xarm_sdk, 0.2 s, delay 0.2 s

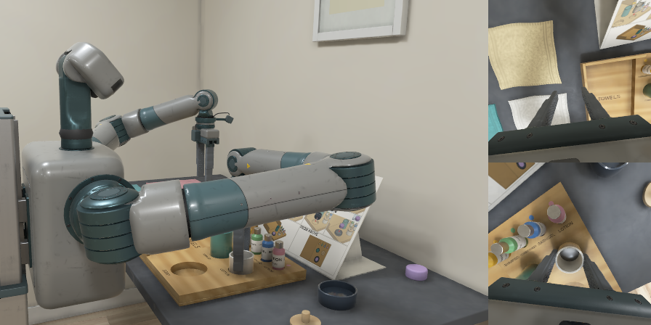R 448 1 854, 0 0 -100, -65 -76 0, 63. L 540 453 980, 0 1 -100, -1 -100 -1, 60. Base. Camera -102 -1007 1324, 47 86 -18, 88 -47 3
right.set_servo_cartesian([448.4, 1.2, 853.6, -179.9, 0.0, -40.2])
right.set_gripper_position(418)
left.set_servo_cartesian([540.0, 452.9, 979.5, -179.7, 0.1, -0.3])
left.set_gripper_position(397)
base.move(0.0, 0.0, 0.0)

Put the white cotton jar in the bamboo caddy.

right.set_servo_cartesian([448.0, 1.2, 855.9, -179.9, 0.0, -40.2])
right.set_gripper_position(557)
